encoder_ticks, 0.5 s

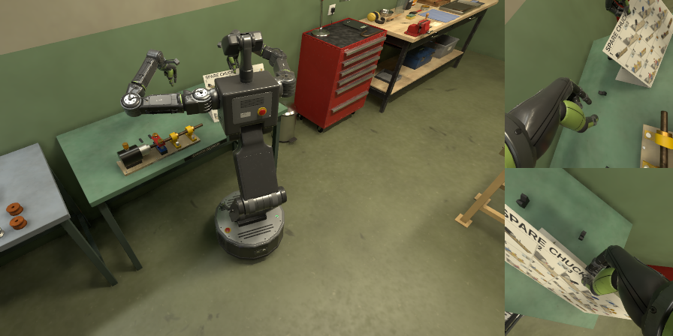R joints 88 18 -70 71 76 -101 38, 537 -76 1091, -46 -9 -88, 86 19 -47, 0, tips 16 39 123, 20 52 125, 5 51 126, -12 50 120, -26 49 109. L joints 104 85 -78 120 99 -74 7, 398 321 1156, 0 0 -100, -87 49 0, 13, tips 15 -27 124, 15 -67 125, 6 -43 74, -10 -40 66, -21 -39 59. Torso joints 468. Base. Camera -1180 378 1980, 67 -23 -71, -32 -95 0
3053,2255,1256,2861,2913,900,2483,0,16,39,123,20,52,125,5,51,126,-12,50,120,-26,49,109,3228,3018,1158,3411,3180,1202,2133,13,15,-27,124,15,-67,125,6,-43,74,-10,-40,66,-21,-39,59,468,0,0,2048

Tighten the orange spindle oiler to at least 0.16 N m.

3052,2230,1257,2869,2910,896,2509,0,18,66,110,20,36,118,5,42,121,-12,49,120,-27,49,109,3228,3017,1159,3412,3179,1202,2134,13,15,-27,124,15,-67,126,6,-43,74,-10,-41,65,-21,-39,59,468,0,0,2048
